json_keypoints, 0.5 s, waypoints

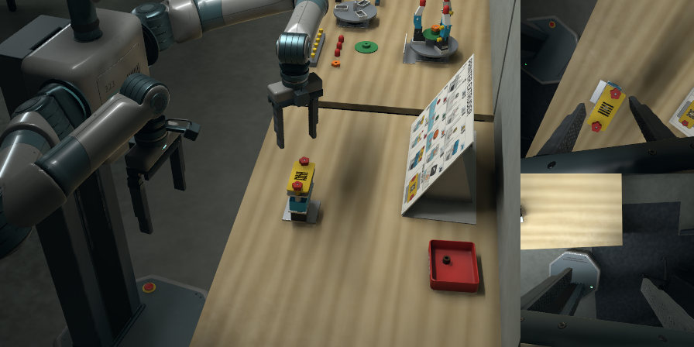R 395 -300 363, 0 0 -100, 0 -100 0, 128. L 491 189 216, 1 0 -100, 67 74 1, 80. Base. Camera 1057 -1227 1333, -34 70 -63, 92 40 -5
{"right": {"points": [395.2, -299.8, 482.5, 395.5, -226.1, 362.4, 395.3, -374.1, 362.7]}, "left": {"points": [489.7, 188.8, 336.4, 524.3, 225.7, 216.7, 457.1, 152.0, 216.1]}, "base": [0.0, 0.0, 0.000]}

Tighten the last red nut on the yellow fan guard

{"right": {"points": [395.4, -300.1, 482.8, 395.7, -226.3, 362.7, 395.5, -374.3, 362.9]}, "left": {"points": [405.9, 104.7, 383.5, 440.0, 141.8, 263.8, 372.8, 68.2, 263.3]}, "base": [0.1, 0.0, 0.000]}
